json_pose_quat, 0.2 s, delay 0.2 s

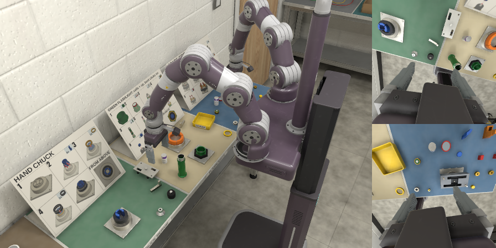R 359 -384 176, 0 0 -100, 0 -100 0, 94. L 419 283 241, 0 0 -100, 0 -100 0, 94. Base. Camera -197 1078 1221, 39 -66 -64, -88 -48 -5
{"right": {"position": [0.359, -0.384, 0.176], "rotation": [0.001, 1.000, 0.000, -0.001], "gripper": 0.094}, "left": {"position": [0.419, 0.283, 0.241], "rotation": [0.001, 1.000, 0.000, -0.001], "gripper": 0.094}, "base": [0.000, 0.000, 0.000]}

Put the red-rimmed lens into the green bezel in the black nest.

{"right": {"position": [0.384, -0.399, 0.156], "rotation": [-0.001, 0.994, 0.109, -0.007], "gripper": 0.059}, "left": {"position": [0.409, 0.303, 0.216], "rotation": [0.005, 1.000, 0.000, -0.004], "gripper": 0.054}}
